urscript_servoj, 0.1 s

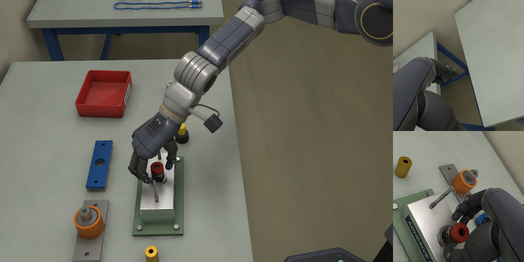R joints 56 73 -98 96 56 -50 26, 533 -186 92, 0 0 -100, 92 39 0, 40, tips 15 19 124, 24 74 125, 6 74 125, -10 41 66, -21 39 59. L joints 69 61 -48 123 59 -107 25, 413 302 276, 0 0 -100, -100 0 0, 96, tips 15 12 123, 21 -106 124, 4 -106 125, -13 -107 122, -28 -104 102. Torso joints 613. Base. Camera 540 358 760, -12 -69 -71, -98 18 -1
servoj([0.9749, 1.2666, -1.7185, 1.6760, 0.9797, -0.8660, 0.4530]) # right
rq_move(149) # right
set_thumb([0.015, 0.019, 0.124]) # right
set_index([0.024, 0.074, 0.125]) # right
set_middle([0.006, 0.074, 0.125]) # right
set_ring([-0.010, 0.041, 0.066]) # right
set_little([-0.021, 0.039, 0.059]) # right
servoj([1.2066, 1.0605, -0.8368, 2.1455, 1.0237, -1.8686, 0.4424]) # left
rq_move(0) # left
set_thumb([0.015, 0.012, 0.123]) # left
set_index([0.021, -0.106, 0.124]) # left
set_middle([0.004, -0.106, 0.125]) # left
set_ring([-0.013, -0.107, 0.122]) # left
set_little([-0.028, -0.104, 0.102]) # left
set_torso([0.613])
set_base([0.000, 0.000, 0.0000])

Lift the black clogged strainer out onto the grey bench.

rq_move(169) # right
set_thumb([0.015, 0.024, 0.124]) # right
set_index([0.024, 0.071, 0.125]) # right
set_middle([0.006, 0.070, 0.125]) # right
set_ring([-0.010, 0.041, 0.065]) # right
set_base([0.000, 0.000, 0.0001])
